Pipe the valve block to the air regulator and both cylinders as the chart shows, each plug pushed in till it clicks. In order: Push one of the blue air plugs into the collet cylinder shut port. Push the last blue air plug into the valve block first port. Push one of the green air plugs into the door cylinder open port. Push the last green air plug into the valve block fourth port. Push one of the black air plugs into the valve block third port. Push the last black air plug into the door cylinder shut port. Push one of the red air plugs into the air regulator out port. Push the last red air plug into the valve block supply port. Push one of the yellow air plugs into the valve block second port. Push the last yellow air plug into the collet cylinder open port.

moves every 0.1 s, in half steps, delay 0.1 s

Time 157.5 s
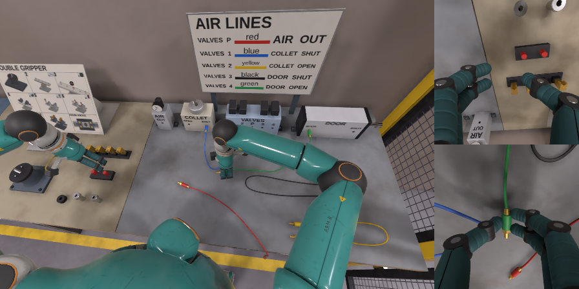C558 R492674330493600497517499401009t500487646i512513647m488512646e559614292 L386643326503600508405500530040t500529645i512472647m488472646e324585277

hold
hold
hold
hold
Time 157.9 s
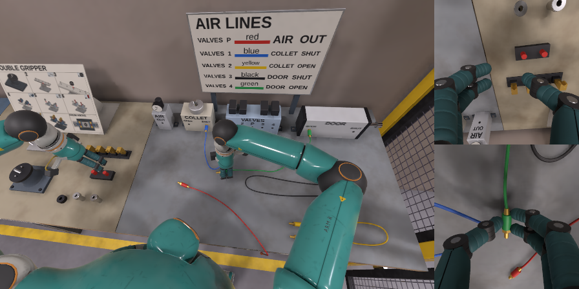C558 R492674330493600497517499401009t500487646i512513647m488512646e559614292 L386643326503600508405500530040t500529645i512472647m488472646e324585277

hold
hold
hold
hold
